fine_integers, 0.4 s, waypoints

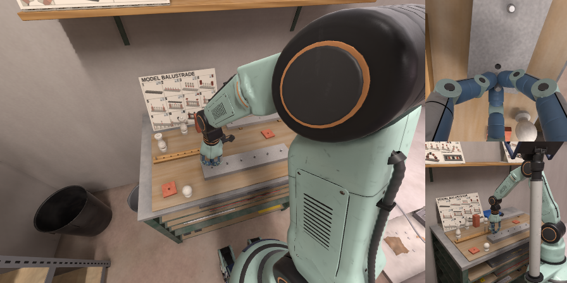R 390 111 87, 0 0 -100, -95 31 0, 3, tips 0 -7 146, 9 5 146, -9 5 146. Base. Head -14 50. Camera 47 192 646, 62 -16 -77, -24 -97 0
38959,11054,8662,-18468,25408,4,282,0,-748,14590,858,514,14617,-929,538,14595,0,0,0,-2440,8717

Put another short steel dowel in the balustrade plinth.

38853,10993,7060,-18455,25423,-36,0,0,-71,14228,-223,11,14031,64,39,14015,17,-6,1,-2443,8733
